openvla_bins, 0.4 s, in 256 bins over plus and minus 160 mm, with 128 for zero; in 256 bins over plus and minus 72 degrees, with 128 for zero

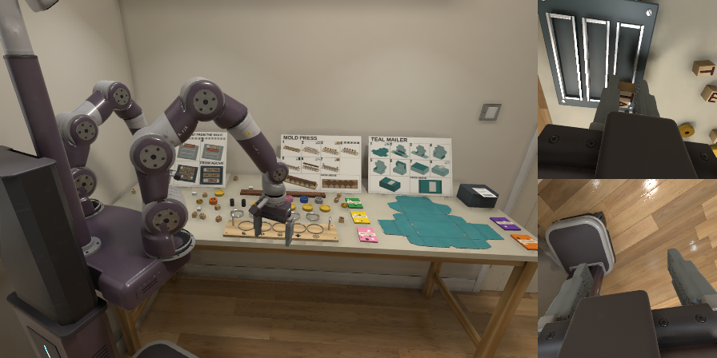R 13 178 891, -1 91 41, 89 20 -40, 94. L -464 109 1229, -1 91 41, 13 -41 90, 21. Base. Camera 674, 1 -91 -41

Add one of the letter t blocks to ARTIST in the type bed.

128 128 128 128 128 128 255 130 130 126 128 123 127 44 128 128 128
